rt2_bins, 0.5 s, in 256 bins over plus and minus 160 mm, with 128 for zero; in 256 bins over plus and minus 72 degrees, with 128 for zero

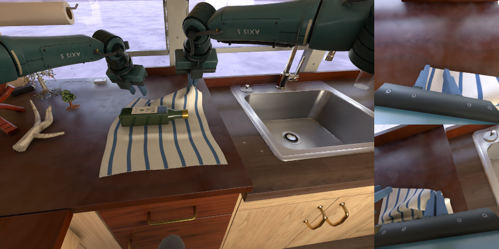R 633 -64 1084, 50 1 -87, 2 -100 0, 2. L 692 128 1028, 47 -14 -87, -29 -96 0, 34. Base. Camera 115 -6 1327, 78 -6 -63, -8 -100 0

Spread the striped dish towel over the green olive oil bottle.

0 128 128 128 128 128 128 255 130 127 119 128 128 128 176 128 128 128
